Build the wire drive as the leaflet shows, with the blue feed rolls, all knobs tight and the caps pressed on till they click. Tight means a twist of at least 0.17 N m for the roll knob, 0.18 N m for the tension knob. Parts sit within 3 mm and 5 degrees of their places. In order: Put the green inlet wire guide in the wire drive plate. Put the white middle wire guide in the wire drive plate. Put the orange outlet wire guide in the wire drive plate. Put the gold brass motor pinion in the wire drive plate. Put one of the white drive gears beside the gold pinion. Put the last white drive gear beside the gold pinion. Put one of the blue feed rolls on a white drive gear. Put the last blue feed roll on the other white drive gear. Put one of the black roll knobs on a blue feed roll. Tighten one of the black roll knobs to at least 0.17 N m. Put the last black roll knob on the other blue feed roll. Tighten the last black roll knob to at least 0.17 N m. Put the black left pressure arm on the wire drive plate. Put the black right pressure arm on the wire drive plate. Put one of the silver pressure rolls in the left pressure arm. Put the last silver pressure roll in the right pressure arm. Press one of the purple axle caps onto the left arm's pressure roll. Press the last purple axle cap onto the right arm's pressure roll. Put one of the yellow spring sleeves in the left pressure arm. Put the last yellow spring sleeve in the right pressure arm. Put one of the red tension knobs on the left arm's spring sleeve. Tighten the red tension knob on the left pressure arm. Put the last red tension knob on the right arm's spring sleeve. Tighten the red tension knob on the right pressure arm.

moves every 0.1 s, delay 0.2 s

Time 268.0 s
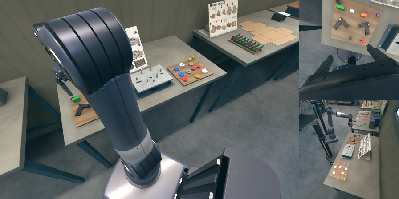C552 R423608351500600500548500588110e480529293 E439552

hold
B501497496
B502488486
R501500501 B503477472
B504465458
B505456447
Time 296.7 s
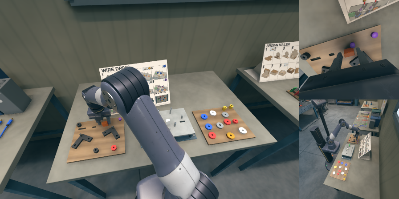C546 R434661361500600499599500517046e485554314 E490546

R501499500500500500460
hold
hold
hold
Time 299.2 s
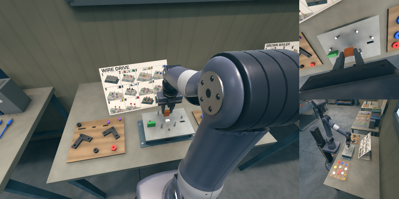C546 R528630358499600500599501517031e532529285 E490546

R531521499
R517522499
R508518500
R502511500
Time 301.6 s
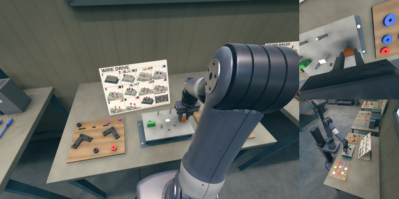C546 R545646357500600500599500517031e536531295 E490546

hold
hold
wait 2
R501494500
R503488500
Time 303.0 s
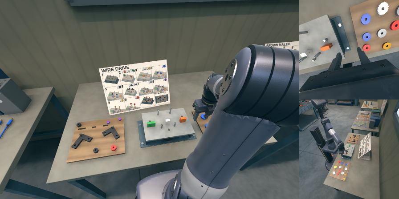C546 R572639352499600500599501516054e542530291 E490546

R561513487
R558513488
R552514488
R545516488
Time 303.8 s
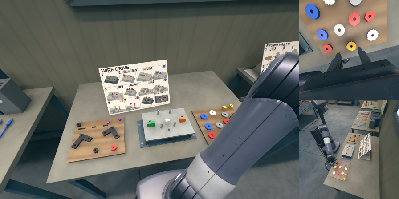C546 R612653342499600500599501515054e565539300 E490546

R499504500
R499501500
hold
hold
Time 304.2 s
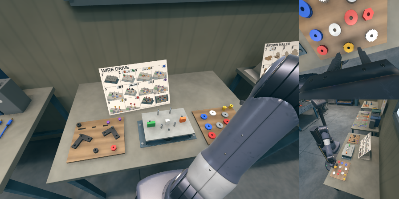C546 R613655342500600500599500515054e566540301 E490546

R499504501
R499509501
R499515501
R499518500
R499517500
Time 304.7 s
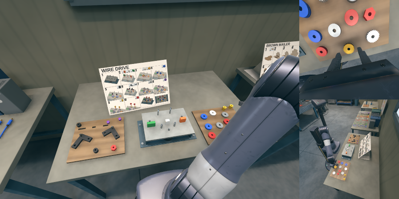C546 R613659343500600500599500515054e568541302 E490546

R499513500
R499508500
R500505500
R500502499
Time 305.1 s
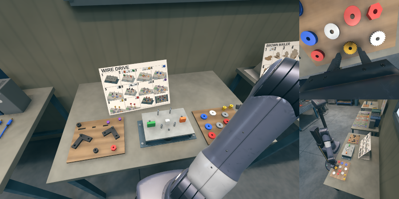C546 R612665343500600500599500515054e570544305 E490546

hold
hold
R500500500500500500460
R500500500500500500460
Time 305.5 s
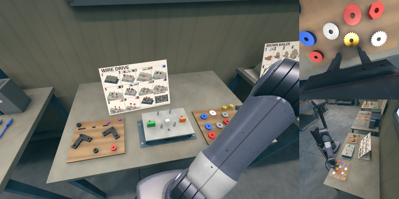C546 R612666343500600500599500515054e571544305 E490546

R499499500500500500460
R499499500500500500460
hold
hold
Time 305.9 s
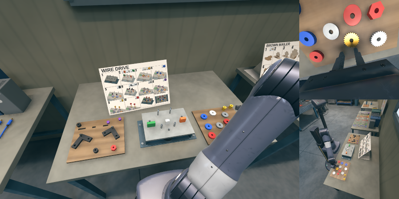C546 R612666343500600500599500515023e571544305 E490546

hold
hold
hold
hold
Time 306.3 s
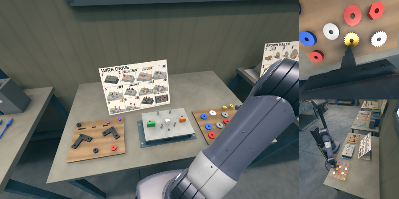C546 R612666343500600500599500515000e571544305 E490546

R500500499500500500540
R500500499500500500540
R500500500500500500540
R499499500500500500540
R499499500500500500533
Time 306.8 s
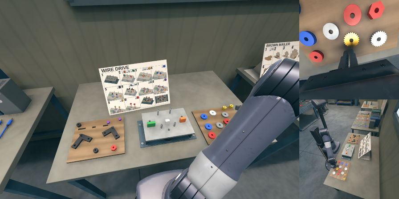C546 R613666343500600500599500515016e571544305 E490546

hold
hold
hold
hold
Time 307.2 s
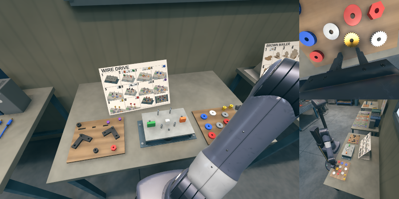C546 R612666343500600500599500515052e571544305 E490546

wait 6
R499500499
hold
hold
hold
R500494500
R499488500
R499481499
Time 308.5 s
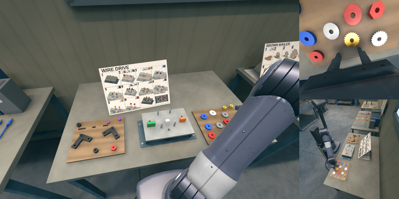C546 R612666342500600500599500515054e570544305 E490546

R499478499
R500481499
R500488499
R500494500
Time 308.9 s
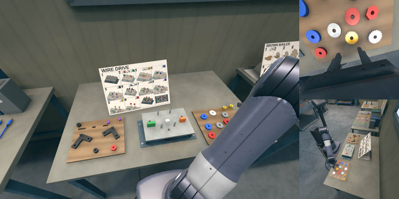C546 R612658342500600500599500515054e566540301 E490546

hold
hold
hold
R502502506500499500500
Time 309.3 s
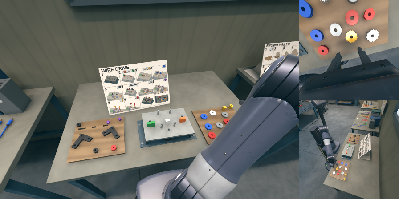C546 R612656342500600500599500515054e566540301 E490546

R504505513500497500500
R506510520500495500500
R508514523500493500500
R506518518500494500500
R503517510
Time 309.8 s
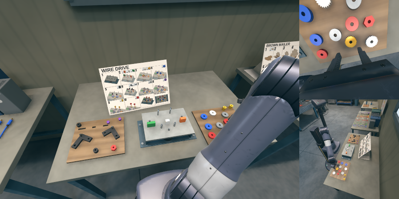C546 R614659349500600500598500521054e570544307 E490546

R502512503501499499500
R500507500
R500503499
hold
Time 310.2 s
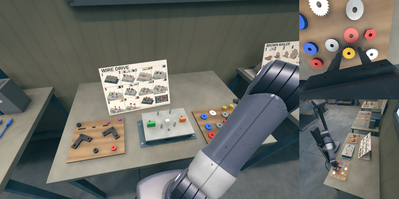C546 R616665353500600500597500525054e573548310 E490546

hold
R499499500500500500460
R499499500500500500460
R499499499500500500460
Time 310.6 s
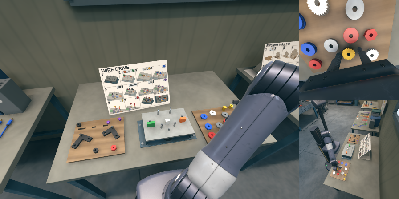C546 R616666353500600500597500525053e573548310 E490546

R500500499500500500460
hold
hold
hold
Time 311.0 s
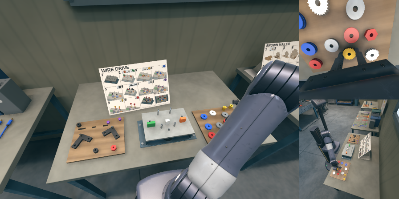C546 R616666353500600500597500525038e573548310 E490546

hold
R499494500
R496487499
R485480498
R472476497
R457477495500501500500
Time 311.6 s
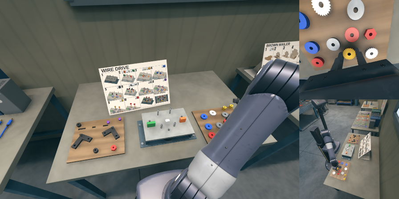C546 R613661352500600500597500525038e569545308 E490546

R447480494
R443482494500502501500
R441482494500502501500
R438483494500502501500
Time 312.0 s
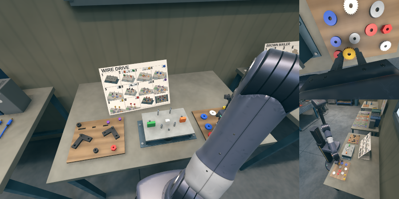C546 R592652350500600500597500523038e555536301 E490546

R438484493500502501500
R440483493
R441482494500502501500
R439482495
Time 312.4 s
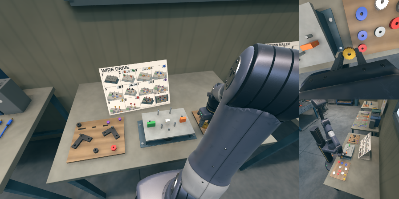C546 R566645348500600500598500521038e541530290 E490546

R440484495499502501500
R443487495
R446490494500502501500
R456499495
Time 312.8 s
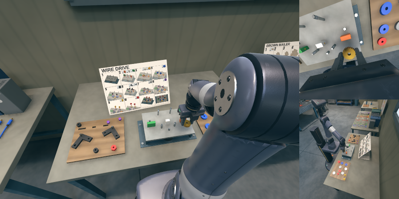C546 R540638346501600500598499518038e533528279 E490546

R467509496
R480515498
R491515499
R498512500
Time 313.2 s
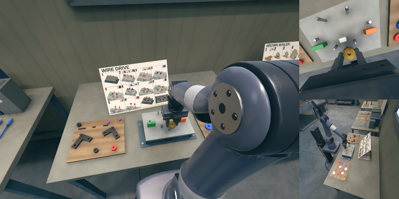C546 R526641344500600500599500517038e531528279 E490546

R499507500
R500503500
hold
hold
